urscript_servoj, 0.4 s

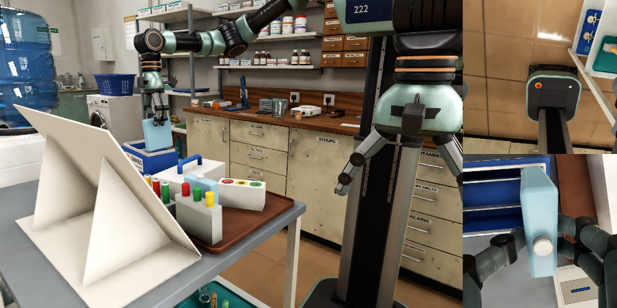R joints 6 58 78 63 -87 -89, 436 -576 1042, 4 8 -100, 20 98 9, 20, tips 0 -18 145, 12 19 146, -12 19 146. L joints 42 -12 57 -9 -99 96, 619 131 1037, 0 0 -100, 0 -100 0, 126, tips 0 75 145, 12 -74 147, -12 -74 147. Torso joints 915. Base. Camera 1034 164 1201, -77 -57 -28, -60 80 0
servoj([0.0988, 1.0142, 1.3535, 1.0922, -1.5211, -1.5518]) # right
rq_move(214) # right
set_thumb([0.000, -0.018, 0.145]) # right
set_index([0.012, 0.019, 0.146]) # right
set_middle([-0.012, 0.019, 0.146]) # right
servoj([0.7317, -0.2053, 0.9958, -0.1549, -1.7355, 1.6840]) # left
rq_move(0) # left
set_thumb([0.000, 0.075, 0.145]) # left
set_index([0.012, -0.074, 0.147]) # left
set_middle([-0.012, -0.074, 0.147]) # left
set_torso([0.915])
set_base([0.000, 0.000, 0.0000])

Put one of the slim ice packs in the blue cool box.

servoj([0.0689, 1.0166, 1.3602, 1.0993, -1.4688, -1.5510]) # right
rq_move(244) # right
set_thumb([0.000, 0.003, 0.136]) # right
set_index([0.012, 0.002, 0.140]) # right
set_middle([-0.012, 0.002, 0.140]) # right
servoj([0.7301, -0.2053, 0.9987, -0.1549, -1.7367, 1.6836]) # left
set_base([0.000, 0.000, 0.0004])
